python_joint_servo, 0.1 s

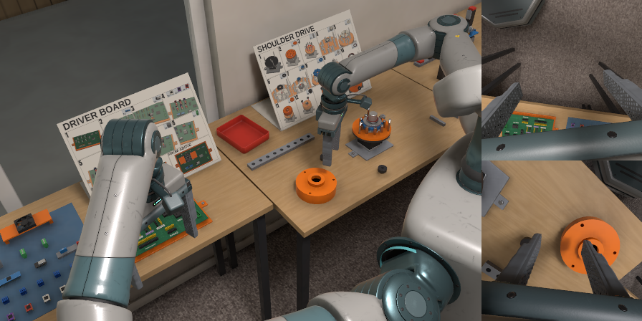R joints 94 58 -98 124 89 -86 52, 493 -293 101, 0 -1 -100, -25 97 -1, 64. L joints 122 64 -88 117 117 -110 58, 447 364 357, 0 0 -100, 0 100 0, 128. Torso joints 641. Base. Camera -40 654 1046, 51 -54 -66, -77 -63 -8
right.servo_j([1.640, 1.009, -1.705, 2.173, 1.548, -1.497, 0.906])
right.gripper.move(0.064)
left.servo_j([2.123, 1.125, -1.543, 2.045, 2.042, -1.917, 1.009])
left.gripper.move(0.128)
torso.move(0.641)
base.move(0.000, 0.000, 0.000)

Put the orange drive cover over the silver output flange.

right.servo_j([1.605, 0.883, -1.730, 2.161, 1.505, -1.451, 1.010])
left.servo_j([2.128, 1.122, -1.540, 2.040, 2.047, -1.922, 1.009])
torso.move(0.638)
